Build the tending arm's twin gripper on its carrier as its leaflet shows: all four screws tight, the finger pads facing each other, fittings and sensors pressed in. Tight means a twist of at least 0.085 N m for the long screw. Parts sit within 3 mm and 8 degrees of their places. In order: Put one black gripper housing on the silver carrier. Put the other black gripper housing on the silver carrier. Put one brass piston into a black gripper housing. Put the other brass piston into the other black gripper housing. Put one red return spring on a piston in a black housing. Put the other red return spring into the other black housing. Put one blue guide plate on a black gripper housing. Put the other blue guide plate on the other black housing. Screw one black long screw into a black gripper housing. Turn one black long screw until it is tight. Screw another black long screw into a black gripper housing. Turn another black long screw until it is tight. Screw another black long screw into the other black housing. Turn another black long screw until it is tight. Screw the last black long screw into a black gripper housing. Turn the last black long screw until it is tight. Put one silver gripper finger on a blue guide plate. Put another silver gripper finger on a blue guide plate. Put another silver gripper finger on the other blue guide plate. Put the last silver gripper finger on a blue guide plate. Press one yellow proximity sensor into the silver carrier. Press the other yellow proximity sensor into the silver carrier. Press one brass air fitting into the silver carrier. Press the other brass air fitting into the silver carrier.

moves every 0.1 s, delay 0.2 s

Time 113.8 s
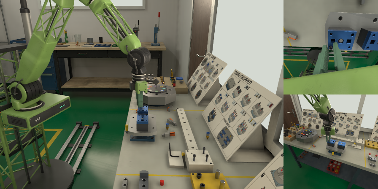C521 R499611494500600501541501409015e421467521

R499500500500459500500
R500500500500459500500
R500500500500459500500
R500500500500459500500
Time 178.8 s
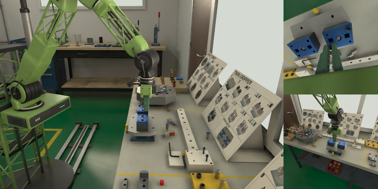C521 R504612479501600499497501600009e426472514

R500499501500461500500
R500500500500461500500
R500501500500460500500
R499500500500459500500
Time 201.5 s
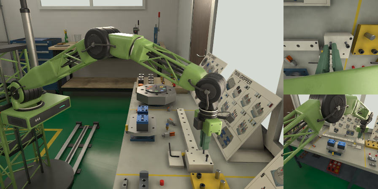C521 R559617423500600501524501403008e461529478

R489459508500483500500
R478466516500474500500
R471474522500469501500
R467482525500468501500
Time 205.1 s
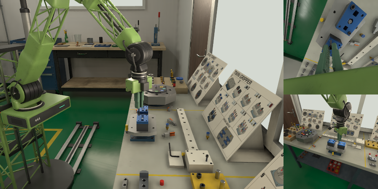C521 R496604468499600498572502569009e417468509

R500506500
R500505500
R500505500
R499505500
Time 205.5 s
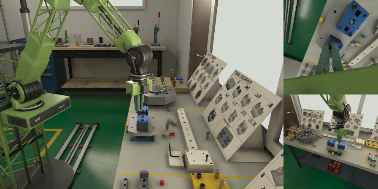C521 R495606468499600498572502569009e419469509

R500506499
R500505499
R500505500
R500505500
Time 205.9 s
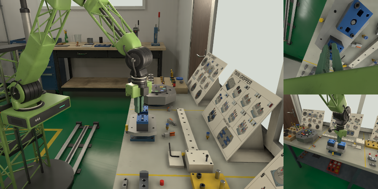C521 R495608468499600498572502569009e420470508

R500505500
R500505500
R500506500
R500505500
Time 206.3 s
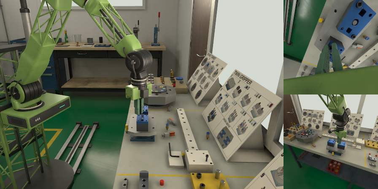C521 R495610468499600498572502569009e421471507

R500500500500500500500
R500499500
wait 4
R499499499500517501500
R498499500500534501500
R498499500500540500500
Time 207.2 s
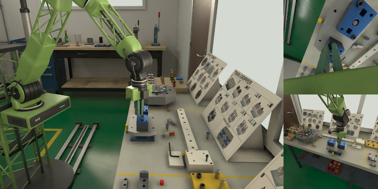C521 R495611468499600498575502567009e421471507

R499499500500541500500
R499499500500541501500
R499499500500541501500
R499499500500541500500
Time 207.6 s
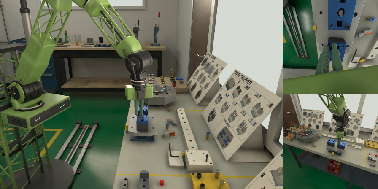C521 R496611469498600500599502512009e421471507

R499499500500542500500
R499498500500542500500
R499498500500541501500
R500498500500541501500
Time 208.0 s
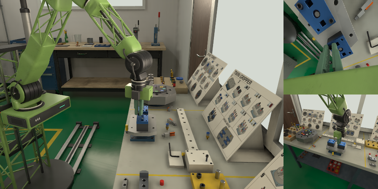C521 R497611469498600501583502445009e421471507

R500498500500541500500
R500498500500541500500
R500498500500540500500
R500498500500540500500
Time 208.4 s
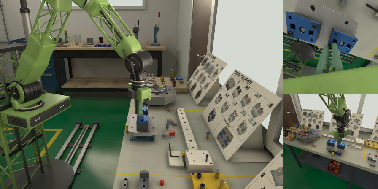C521 R498611469499600502542503409009e421471507

R500498500500541500500
R500498500500541500500
R500498500500540500500
R500498499500540500500
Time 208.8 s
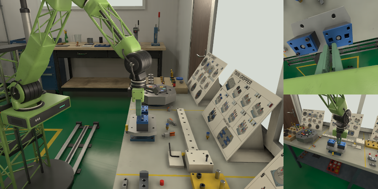C521 R498611468500600503474503404009e420471507

R500498499500541500500
R500498499500540500500
R500499499500539500500
R500499499500539500500
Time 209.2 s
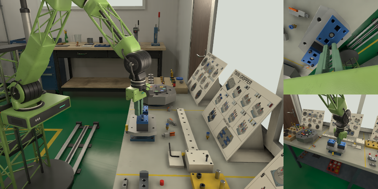C521 R498611467502600502423503436009e420470507

R500499499499539500500
R500499499499538500500
R500498499500538500500
R500498499500539500500
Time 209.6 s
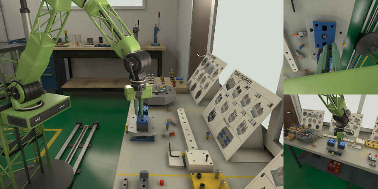C521 R498611466502600501401502483009e420470507

R500499499500539500500
R499499499500538500500
R499498499500538500500
R499498499499539500500
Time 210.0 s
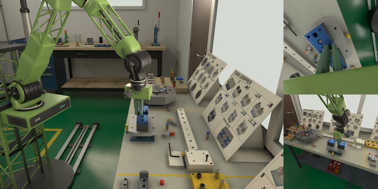C521 R497611466502600500412502548009e420470507

R499498500499539500500
R499498500500539500500
R499498499500539500500
R499498499500538500500
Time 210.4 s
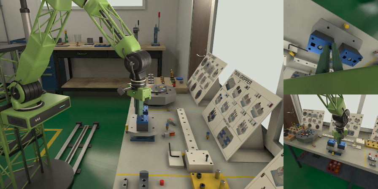C521 R496611466502600498448503585009e420470508

R499498499500538500500
R499498499500534500500
R499498499500519500500
hold
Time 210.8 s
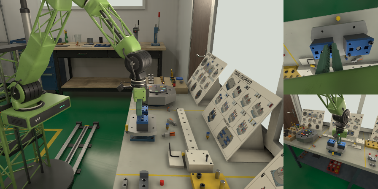C521 R495611467501600498509502600009e420470508

hold
R500500500500500500500
hold
hold
hold
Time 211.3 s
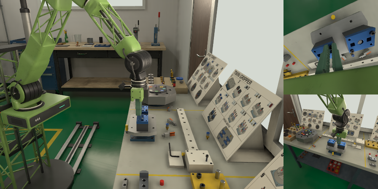C521 R495611467501600498514502599009e421470507

hold
R500500500
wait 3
R500499500500483501514
R500499500500467501507
R500499499501461500500
R499500499501461500500
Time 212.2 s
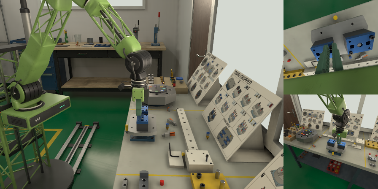C521 R495611467500600498489502599020e421471508

R499500500500461500500
R500500501500461500500
R500500500500461500500
R501500500500461500500
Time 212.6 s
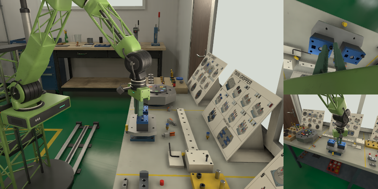C521 R496611466501600499435501576016e420470507

R500499500500461500500
R500500500500462500500
R500500500500462500500
R500500501500461500500
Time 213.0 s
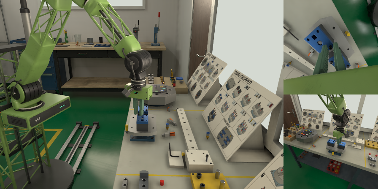C521 R497611466501600500403501526016e420470507

R500500501500461500500
R500501500500461500500
R500501500500461500500
R500500500500461500500
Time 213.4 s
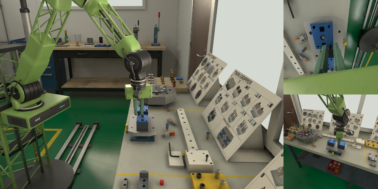C521 R498611466501600501408502460016e420470507

R500500500500461500500
R500500500500461500500
R500500500500461500500
R500499500500461500500
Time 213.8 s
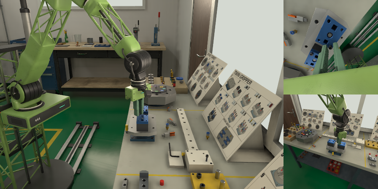C521 R498611467501600501441502419016e420470507

R500500500500460501500
R500500500500459501500
R501500500500459500500
R500500500500459500500
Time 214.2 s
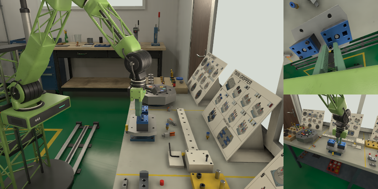C521 R498611468499600501506502400016e420471507

R500500500500459500500
R500500500500459500500
R500500500500459500500
R500500500500459500500
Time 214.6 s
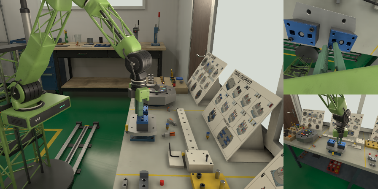C521 R498611469499600501558501418016e421471507

R500500500500460500500
R500499500500460500500
R500500500500459500500
R500500500500459500500
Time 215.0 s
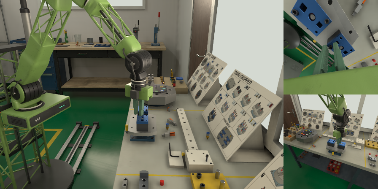C521 R497611469498600500597502475016e421471507

R500500500500459500500
R500500500500459500500
R500500500500459500500
R500500500500459500500
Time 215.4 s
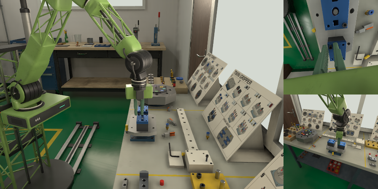C521 R496611469499600499596502529016e421471507

R500500500500463500500
R500500500500479500500
R500500500500494500500
R500500500500499500500
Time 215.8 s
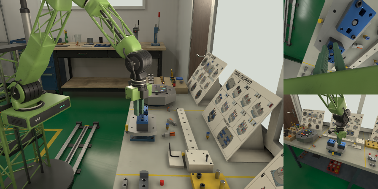C521 R495611468499600498569502572016e421471507

hold
hold
R500501500500518500484
R499502500500535500500
R499502500500541500500
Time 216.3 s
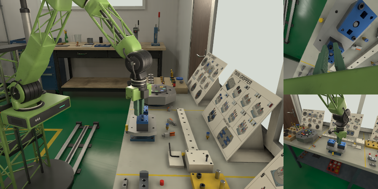C521 R495611468499600499572502570015e421471507

R499501500500541500500
R499501500500541500500
R499501500500541500500
R499501500500541500500
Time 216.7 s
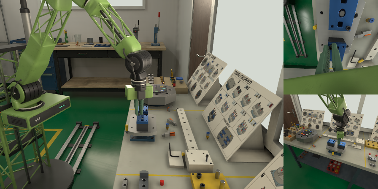C521 R496611469499600499600501507008e421471507

R499501500500542500500
R499501500500542500500
R500501500500541500500
R500501500500541500500
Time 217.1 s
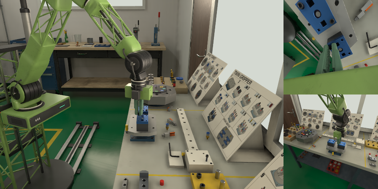C521 R497611469499600500585501447008e421471507

R500501500500541500500
R500501500500541500500
R500501500500541500500
R500501500500541500500
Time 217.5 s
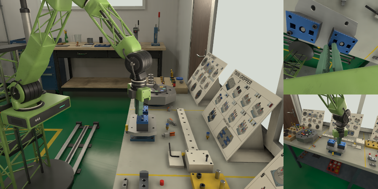C521 R498611469499600501545501410008e421471507

R500501500500541500500
R500501500500540500500
R500500500500539500500
R500500500500539500500
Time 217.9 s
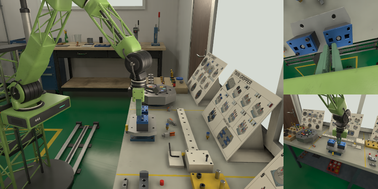C521 R498611468500600501476501403008e421471507

R500500500500539500500
R500500500500539500500
R500500500500539500500
R500500500500539500500
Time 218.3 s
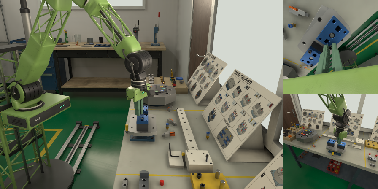C521 R498611467501600501425501434008e420471507

R500500500500539500500
R500500500500539500500
R499500500500539500500
R500500500500539500500
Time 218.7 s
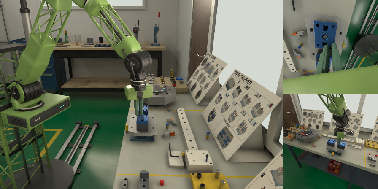C521 R498611466501600501401501487008e420471507

R500500500500539500500
R500500500500538500500
R500500500500538500500
R499500500500539500500
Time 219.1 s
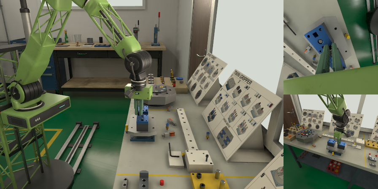C521 R497611466502600500408501539008e420471507

R499500500500539500500
R499500500500539500500
R499500500500539500500
R499500500500539500500
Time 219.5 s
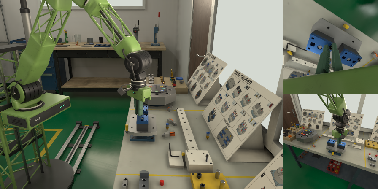C521 R496611466501600499452502588008e420471507

R499500500500540500500
R499500500500537500500
R499500500500522500500
hold
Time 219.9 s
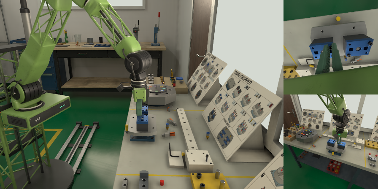C521 R495611467501600499509501600008e421471507

hold
R499500500500497501515
R500500500500483501507
R500500500500468500500
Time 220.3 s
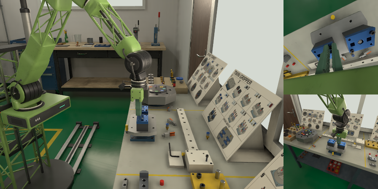C521 R495611467501600498515501599008e421471507

R501500500501461500500
R500500500500459500500
R500500500500459500500
R500499500500459500500
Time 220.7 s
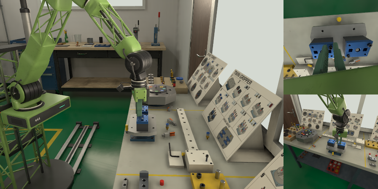C521 R496611466501600499460501592016e421471507

R501501499500459500500
R500501500500459500500
R500500500500459500500
R500500500500460500500
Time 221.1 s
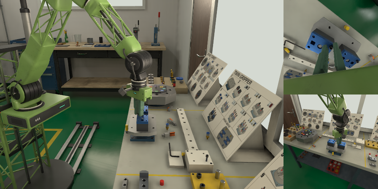C521 R497611466501600500418501557016e421471507

R500500500500460500500
R500500500500461500500
R500500500500461500500
R500500500500461500500
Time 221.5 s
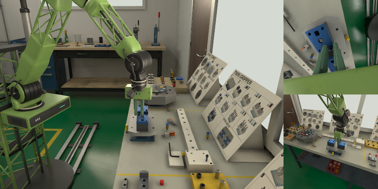C521 R498611466501600500400501499016e421471507

R500500500500461500500
R500500500500461500500
R500501500500461500500
R500500500500461500500
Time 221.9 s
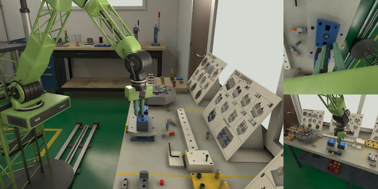C521 R498611466501600501418501442016e421471507

R500500500500461500500
R500500500500461500500
R500500500500462500500
R500500500500462500500
